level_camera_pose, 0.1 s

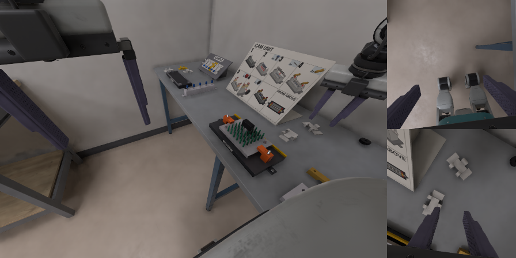R 451 279 354, 12 99 11, 72 -1 -69, 48. L -159 158 175, 0 100 0, 90 0 44, 128. Base. Head -26 43. Camera 407, 0 68 73, 100 0 0
R613570338512599511572499431048 L460540294500600500590500544128 B500500500 E500500

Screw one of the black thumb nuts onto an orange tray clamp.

R623570335515598511561499421048 E501500
